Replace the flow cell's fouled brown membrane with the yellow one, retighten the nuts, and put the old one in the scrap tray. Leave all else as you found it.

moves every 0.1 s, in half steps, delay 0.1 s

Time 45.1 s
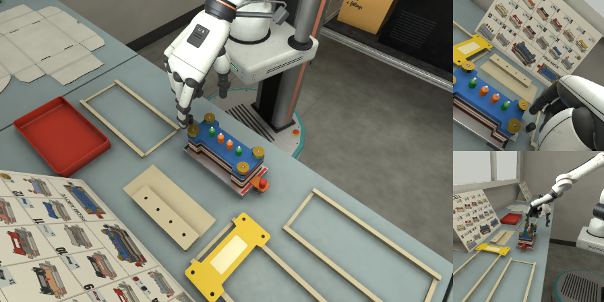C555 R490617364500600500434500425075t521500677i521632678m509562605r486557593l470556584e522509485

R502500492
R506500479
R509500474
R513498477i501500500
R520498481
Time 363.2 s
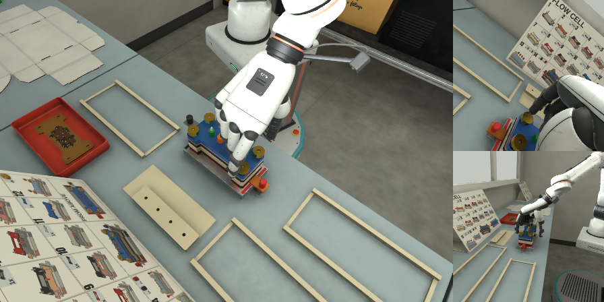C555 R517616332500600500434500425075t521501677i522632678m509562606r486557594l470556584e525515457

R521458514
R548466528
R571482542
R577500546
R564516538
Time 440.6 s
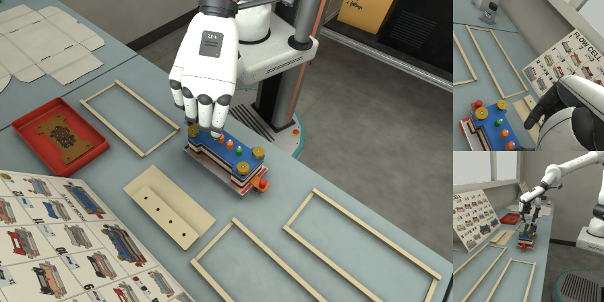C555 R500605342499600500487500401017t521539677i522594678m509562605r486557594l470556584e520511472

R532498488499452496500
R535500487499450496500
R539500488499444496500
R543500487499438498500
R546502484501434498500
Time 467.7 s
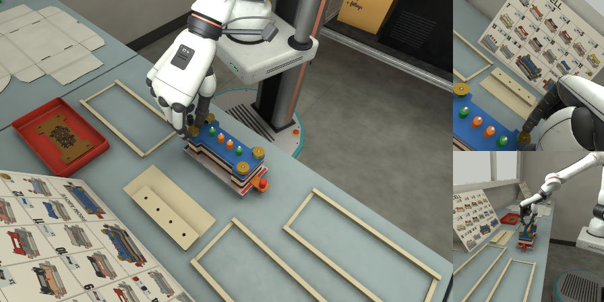C555 R485617348501600499437500422007t519547676i522586678m509564589r486561579l469559572e519511470

R499500502501540502500
R499500502501524502500t508528490
hold
hold
R499498502500500500500
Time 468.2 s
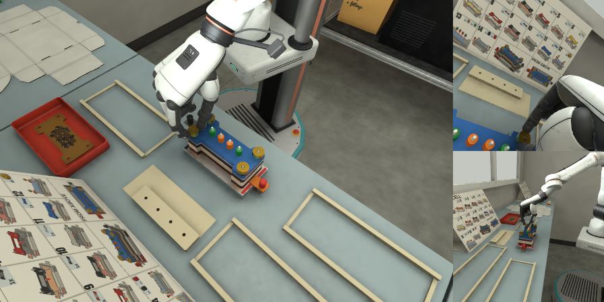C555 R485617348500600500419499441007t519546677i522586678m509564589r486561579l469559572e520512466

Rt507527491i504476491
Rt504513497i502488497
Rt500499500i500500501
Ri500501500
Rt500499499i499501499
Rt501499500i500502499
Rt501497500i500503500
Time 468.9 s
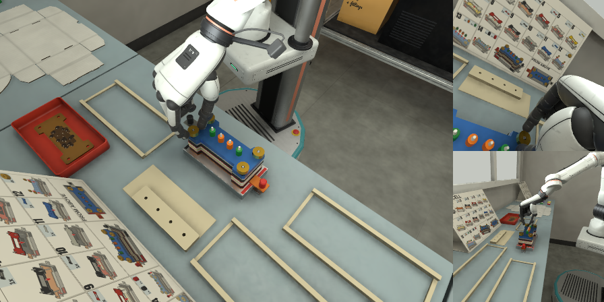C555 R485617347500600500419499441011t519544677i522588678m509564589r486561579l469559572e520512466

Rt502494500i500506500m500501504r500497504l500500503
Rt501495500i499504500m500498509r500497509l500499505
Rt501498500m500499506r500498506l500498505
Rm500498509r500499504l501497508
Rm500499508r500500503
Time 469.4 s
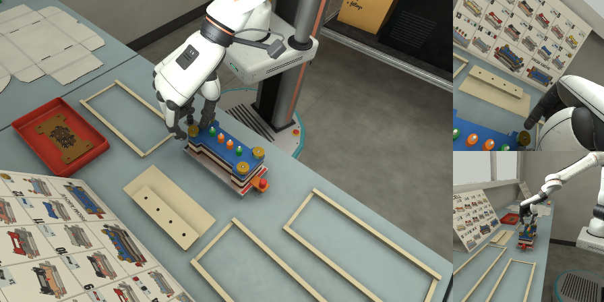C555 R485617348500600500419499441018t521539677i521594678m509562596r486558586l469558577e520512466

R499496504l501498504
R499488504r500500503l500500502
R501476502m499501502r500500503l501500502
R508462508r500500503
R515456521r500500503
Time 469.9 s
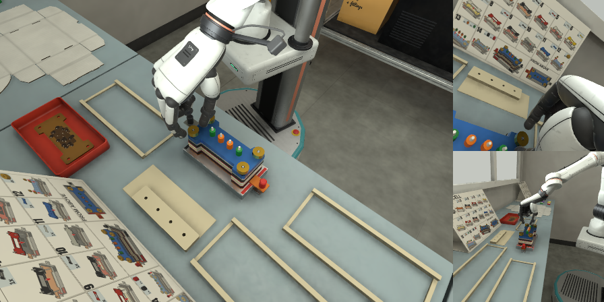C555 R485614348500600500419499441017t521539677i521594678m509561604r486557591l469556584e520512467

R527472537m500500501
R540500550
R536522543
R519532522
R504532507
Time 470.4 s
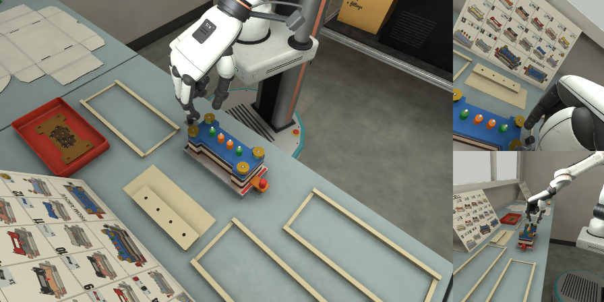C555 R493611357499600499419499441017t521539677i521594678m509561605r486557594l470556585e522510477

R501530504
R499518504
hold
hold
hold
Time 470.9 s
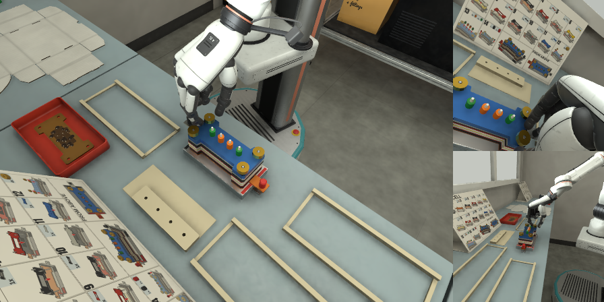C555 R493617358499600500419499441017t521539677i521594678m509562605r486557594l470556585e522510475

Rt500506500i500495500
R500498500t500511500i501489500
Rt500501500i500497500
Rt501507498i501493498m500500498r500500498l500500498
R499498502t502519494i503482494m500500496r500500496l500500496
Rt503530490i505473490m500500495r500500496
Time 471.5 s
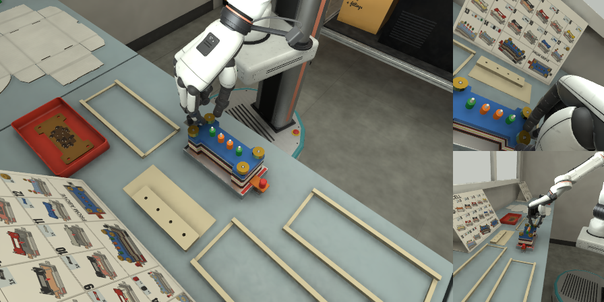C555 R493617357499600500419499441009t521545676i522588678m509562605r486557593l470556584e522510475

Rt503528491m500500495r500500496l501501496
Rm500500495r500500496l501501496
R499498502500506500500m500500496r500500496
R500498500500514500500m500500496r500501496l500501497
R500498500500524500500m500500496r500501496l500501497
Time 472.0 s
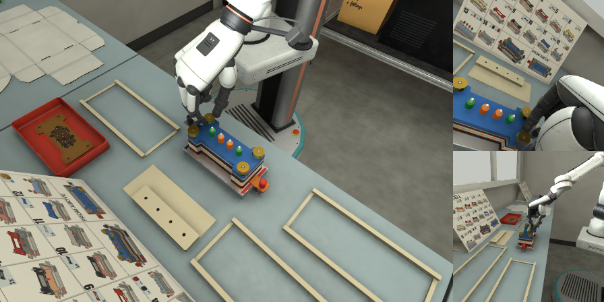C555 R493617358499600500418499443006t521547676i523587678m509562597r486557587l470557578e522510475

R500498500500536500500
R499498502500548500500m500500496r499501496l500501497
R499498502500556500500
R499498502502558501500t507527491m500501497r499502498l500501498
R499498502502560501500
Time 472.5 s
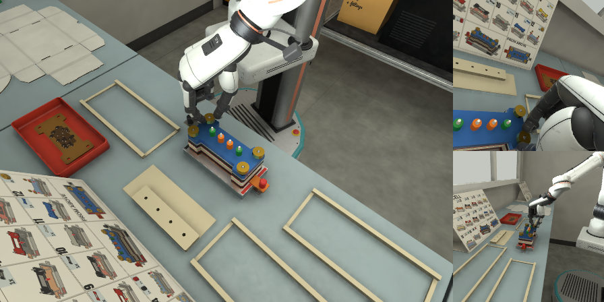C555 R494617357500600499403499477006t519547676i523586678m509562591r486558581l469559574e523512465

R499498502502556501500m500502498r500502499
R499498502502550499500
R499498502502540499500
R499498502500528500500
R501498502500516500500t508528491r500501499
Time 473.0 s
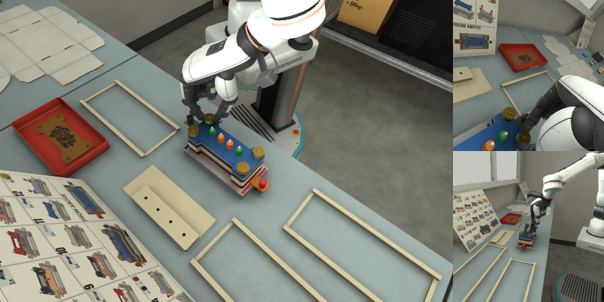C555 R494617357500600500403500526007t519547676i524586678m509564589r486560580l469559573e524517451

hold
hold
R499498502t506519494i502482494
Rt501506499i500495499
Rt500499500i500501500
Rt500499500i500501500
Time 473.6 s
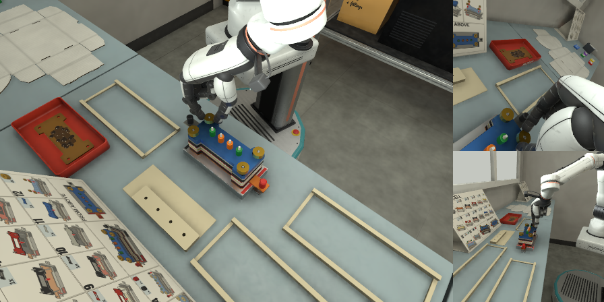C555 R494617357500600500405500532008t519546677i523588678m509564589r486561579l469559573e523518449

Rt500498500i500501500
Rt501498500i500502500
Rt501494500i499505500m500500503r500499502l500499502
Rt502495500i499506500m500498507r500498506l501497504
Ri498503500m500499508r500498505l501497507
Ri499500500m500498509r500498509l500499504
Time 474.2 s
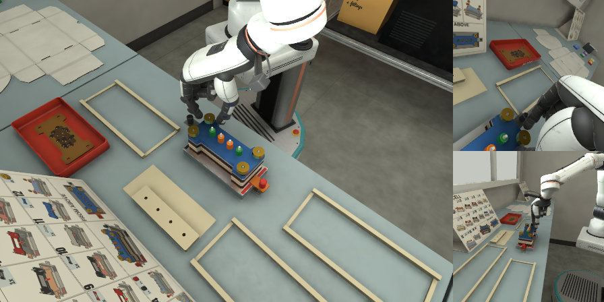C555 R494617357500600500405500532018t520540677i523595678m509563594r486559583l469557576e523518449

Rm500501506l500499503
R499496502m500501505r500499507l500500502
R499492502m500500503r500500503l501500502
R499482502m499500503r500500503l501500502
R501470502t501500500l500500502
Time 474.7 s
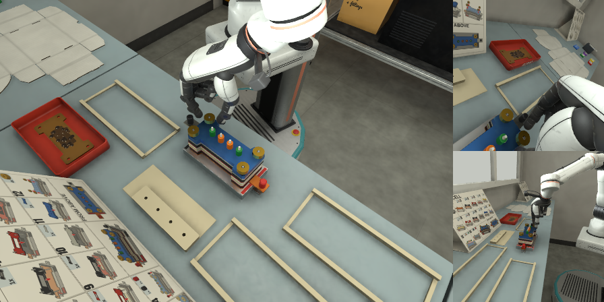C555 R494616357500600500405500532018t521539677i522594678m509562602r486557593l470556581e523518449

R502456499500496500500m500500502l500500503
R507452489500488500500m500499502
R517464469500470500500
R528482450500452500500l501499501
R536492435500438500500
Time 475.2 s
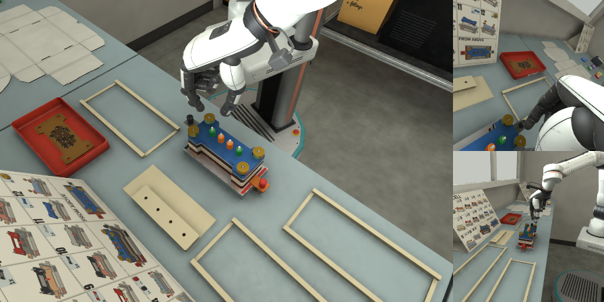C555 R496606352500600500401500516017t521539677i522594678m509562605r486557594l469556584e524516452

R540496430498432499500
R540498428498430499500
R540498428496430499500
R540502430496432499500
R535508439496440499500
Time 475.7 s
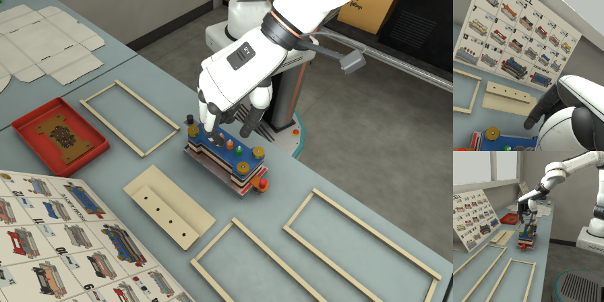C555 R507606332499600502412500453017t521539677i522594678m509562605r486557594l470555585e525517451

R524520459494460498500
R513528477495476496500
R504532493495490496500
R500534500
R499530504
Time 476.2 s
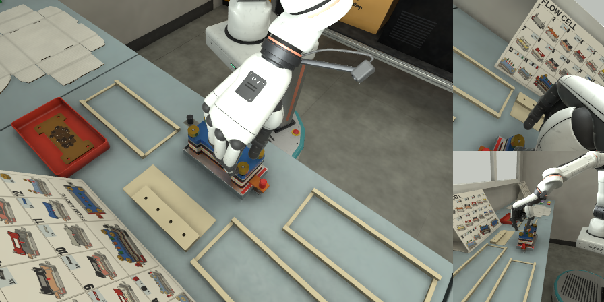C555 R512613324500600501428500430017t521539677i522594678m509562605r486557594l470555585e525518449

R499522504
R499512502
R499502502
R499498502500500500500
hold
hold
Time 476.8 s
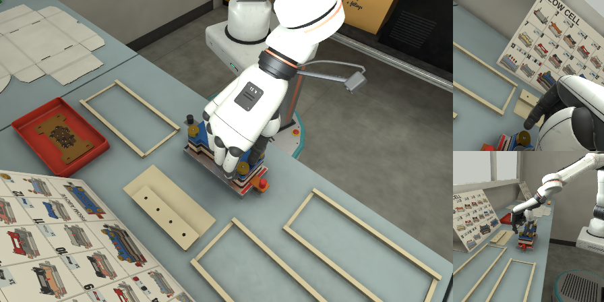C555 R512617324500600500428500431017t521539677i522594678m509562605r486557594l470555585e525518448

hold
Rt500503500i500496500
Rt500509500i500491500
R501498504t500502500i500498500
Rt501509498i501491498m500500498r500500498l500501498
R499498502t501519494i502482494m500500495r500500496l500500496
Rt502528491i504472490r500500496l501500496
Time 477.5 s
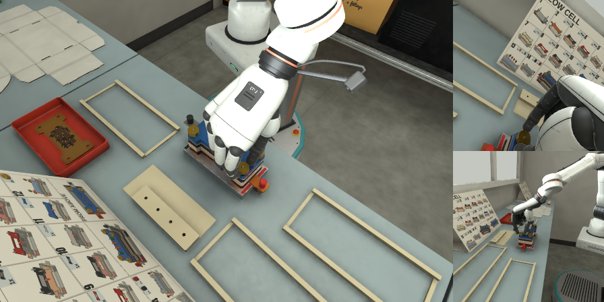C555 R512617324500600500428500431009t522544676i522589678m509562605r486557594l470555584e525518448

Rt502528491m500500495r500500496l501501496
Rm500500496r499500496l501501496
R499498504500502500500m500500496r499500496
R499498504500512500500m500500496r500501496l500501497
R501498502500526500500m500500496r500501496l500501497
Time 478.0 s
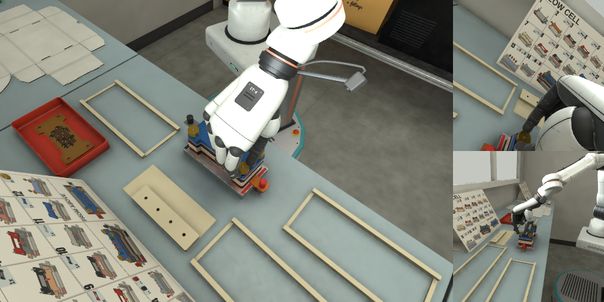C555 R512617324500600500427500431007t522546676i522587678m509562598r486557587l470556578e525518448

R501498502500542500500m500500496r500501496l500501497
R501498502500558500500m500500496r500501496l500501497
R499498504501570502500m500500496
R499498504501576502500t506526491m500501497r499502498l500501498
R499498502502580501500
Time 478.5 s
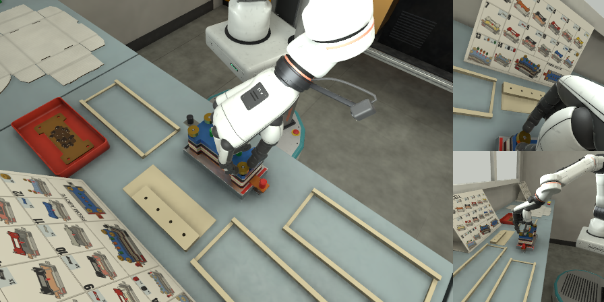C555 R512617324500600499404500470006t519547676i522586678m509562591r486558581l469558573e529524438

R499498502502578499500
R499500502502570499500t506527491m500501499r500502499l500501500
R501500502504560501500
R501500502504544501500
R501500504502530499500
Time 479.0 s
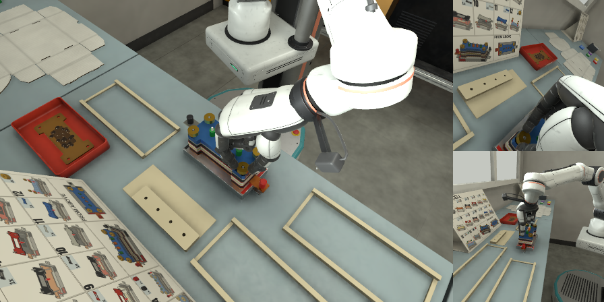C555 R512617323499600499408500539007t518547676i522586678m509564589r486561580l469560572e531542418

R501498504501516498500
Rt508527491i504475491
hold
hold
Rt506519494i503482494
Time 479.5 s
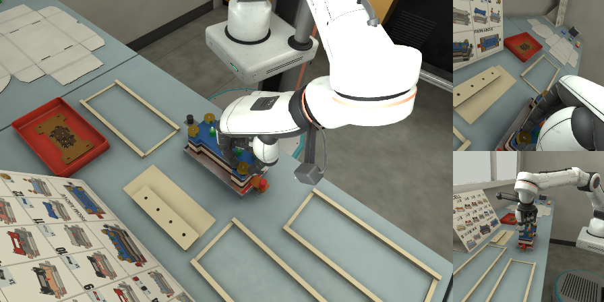C555 R512617323500600500415500552007t518547676i522586678m509564589r486561580l469560572e531548414

Rt502506499i501495499
Rt500499500i500501500
Rt500499500
Rt500498500i499501500
Rt500498500i499502500
Rt501494500i500505500m500500503r500499502l500499502
Rt502495500i500506499m500498507r500496505l501498505
Ri500503500m500496508r500498505l501497508
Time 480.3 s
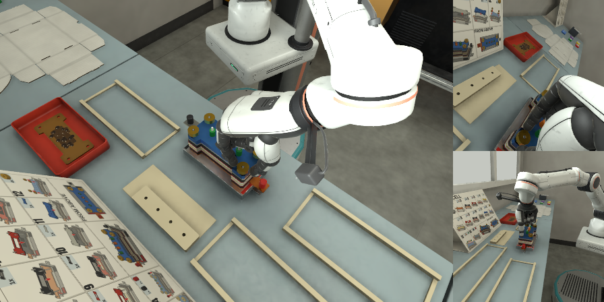C555 R512617324500600500415500552016t518541676i522592678m509564591r486560581l468559573e531548414

Rt502499500m500500507r500498509l501499504
Rm500501506l501497505
R499496502m499501506r500499506l501498504
R499492502m499500503r500500503
R499482504m500500503r500500503l501500502
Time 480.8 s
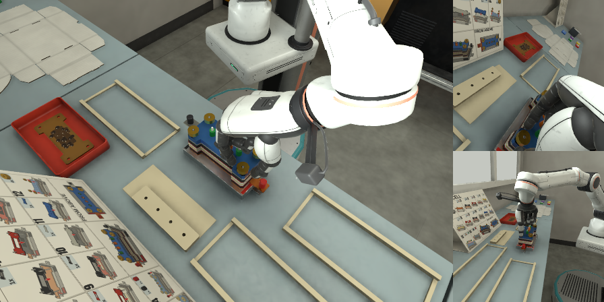C555 R512616323500600500414500552018t521539676i522595678m509562602r486557592l470555582e531548414

R501470504500496500500m500500503l500501502
R503460505500486500500
R502460507500474500500
R504472509500456500500m500500501
R507486512500442500500
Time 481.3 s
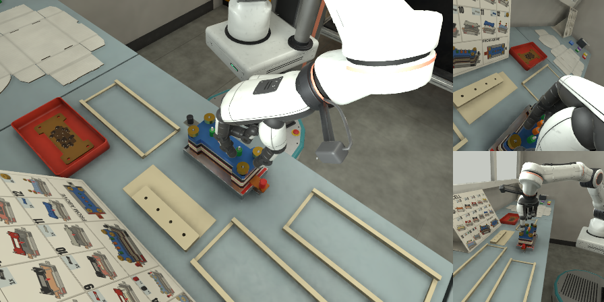C555 R512608324500600501408500538018t521539676i522595678m509562605r486557594l469556584e531543418

R511492513498434499500
R511496513498430499500
R511498513498428501500
R510498515498428501500
R510496515498430499500
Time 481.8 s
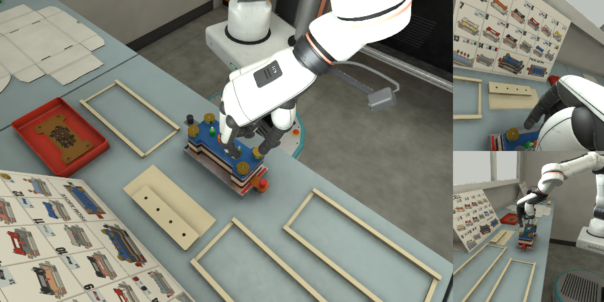C555 R515608327499600501403499474018t521539676i522595678m509562605r486557594l469556585e530524438

R509496513499430498500
R509498513497430497500
R508498515496430499500
R508496515496432499500
R507496512499434498500
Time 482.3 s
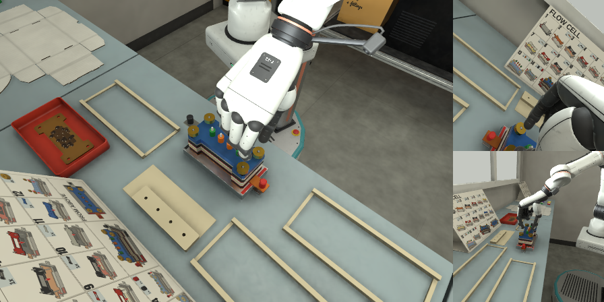C555 R518608331499600501441500419018t521539676i522595678m509562605r486557594l469556585e525514457

R506498510499444498500
R504498509499450498500
R504500509499456498500
R502504507497458497500
R504512509499458498500
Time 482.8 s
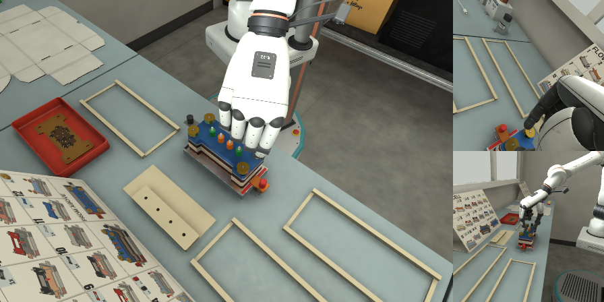C555 R520608333498600500488500401018t521539676i522595678m509562605r486557594l469556585e522512464

R502520507499464498500
R501526504499478496500
R499532504
R499528504
R499522504500500500500
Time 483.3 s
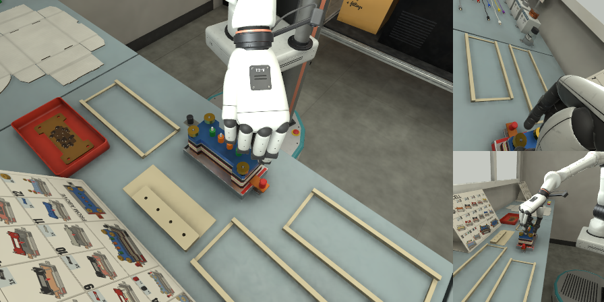C555 R520614334500600500510500401018t521539676i522595678m509562605r486557594l469556585e520513462

R499510502
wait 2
Ri500498500
Rt501506500i500493500
Rt501511500i501488500
Rt501505499i500495498r500500499
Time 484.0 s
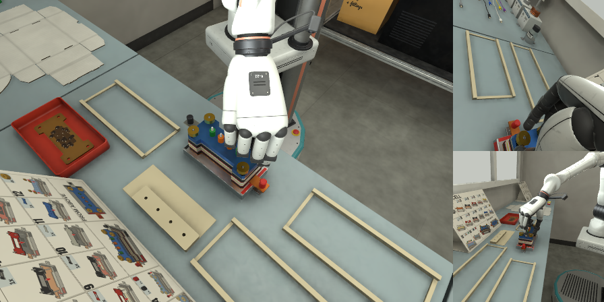C555 R520617334500600500510500401013t521542676i522590678m509562605r486557594l469556585e520513461

Rt501513497i502488496m500500496r500500496l501500497
Rt502522493i503479492l501501496
R499498502t502526491i504475491m500500495r500500496
Rt503526491i504475491m500500495r500500496l501501496
Rr500500496
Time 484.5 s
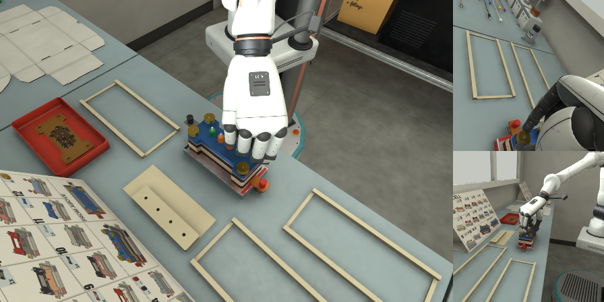C555 R520617334500600500511500401007t521546676i522586677m509562601r486557589l470557581e520513461

R499498502498506499500m500500496r500501496l501501497
R499498502498516499500m500500496r500501496l500501497
R499498502500526500500
R499498502502532501500m500500496r499501496l500501497
R499498502500534500500m500500496l500501497
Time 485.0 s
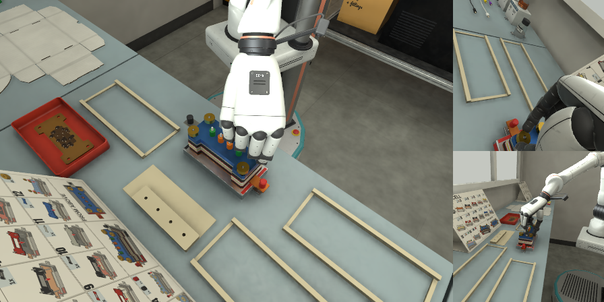C555 R520617334500600500496500400007t521546676i523587677m509562594r486558584l470558576e521513462

R499498502500538500500
R499498502499542502500m500501497r500502498l500501498
R501498502501544502500
R501498502501552502500
R499498502499560502500
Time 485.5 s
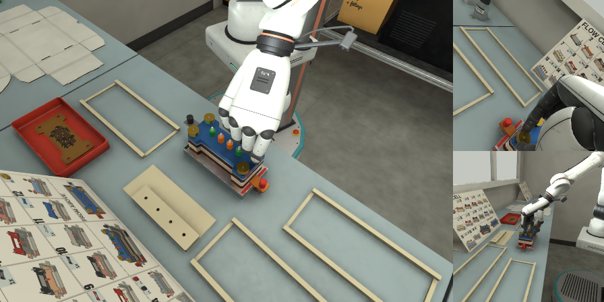C555 R520617334501600500458500409007t520547676i523587678m509563589r486560580l469560572e523513462

R499498502499558502500
R499498502501552502500
R499498502503538503500
R499500502501526502500
R499500504501514502500t506523492i503477492m500501499r499501499
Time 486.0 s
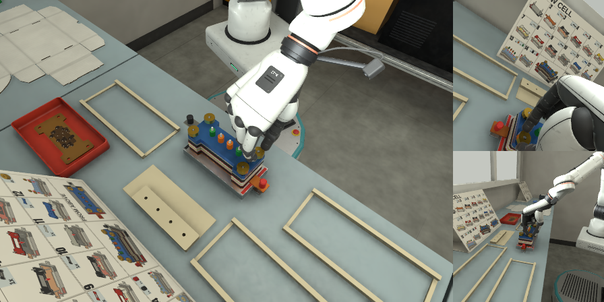C555 R521617334500600499422500438007t519547676i523587678m509563589r486560580l469560572e527515455

Rt506516495i501484495
hold
Rt505519494i502482494
Rt504517495i503484495
Rt501506498i501494498
Rt500499500i500501500
Rt500499500i499501500
R499498502t500498500i499502500
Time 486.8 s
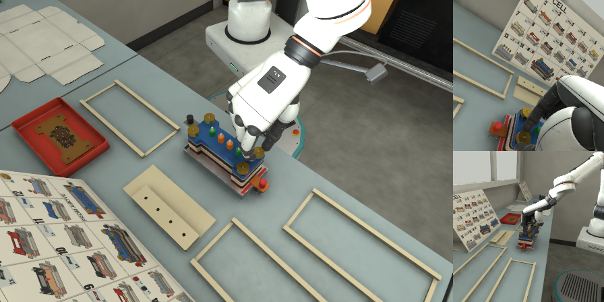C555 R521617334499600500419499441010t521545676i522588678m510564588r485561579l469560572e528516453

Rt500498500i500502500
Rt500496500i500503500
Rt500497500
Rm500498507r500498506l501498505
Rt501499500i500501500m500499506r500498505l500498504
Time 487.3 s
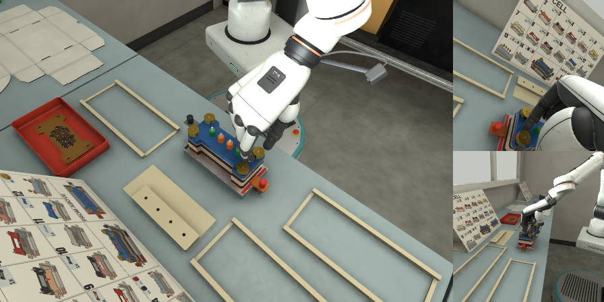C555 R521617334499600500419499441016t520541676i522592678m510564589r485561579l469560572e528516453

Rm499498510r500498510l500498506
Rt501499501m499500505l500499503
R499496502i499500500r500500505l502497505
R499484502m500500503r500500503l502498504
R499470504m500500503r500500503l501498504
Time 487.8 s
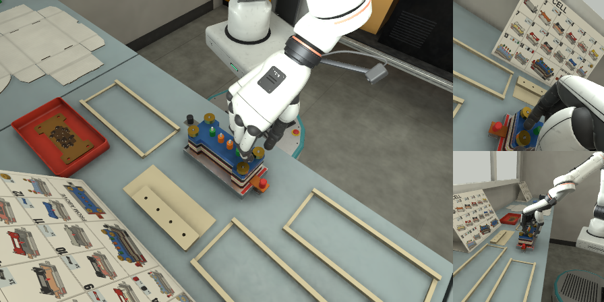C555 R521616334499600500419499441017t521539677i522594678m509562598r486558591l470556581e528516453

R495458503500498500500m500500503l500500503
R491454504500492500500m500500503r500499502
R475462510500472500500m500500503
R458476518501454498500m500500503
R452488522501448498500m500501503
